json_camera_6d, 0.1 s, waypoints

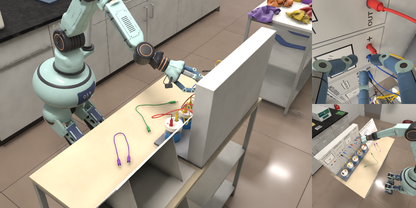R 174 -80 1287, 88 46 12, -18 9 98, 26, tips 0 -21 146, 18 10 146, -18 11 146. Base. Camera 984, 2 -79 -61
{"arm": {"position": [0.174, -0.080, 1.287], "rotation": [-0.437, 0.885, -0.162, -0.184, 0.088, 0.979], "gripper": 0.026, "thumb": [0.000, -0.021, 0.146], "index": [0.018, 0.010, 0.146], "middle": [-0.018, 0.011, 0.146]}, "base": [0.000, 0.000, 0.000]}

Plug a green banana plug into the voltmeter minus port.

{"arm": {"position": [0.170, -0.083, 1.286], "rotation": [-0.426, 0.885, -0.190, -0.199, 0.113, 0.973], "gripper": 0.027, "thumb": [0.000, -0.021, 0.147], "index": [0.019, 0.011, 0.147], "middle": [-0.019, 0.011, 0.147]}, "base": [0.000, 0.000, 0.000]}
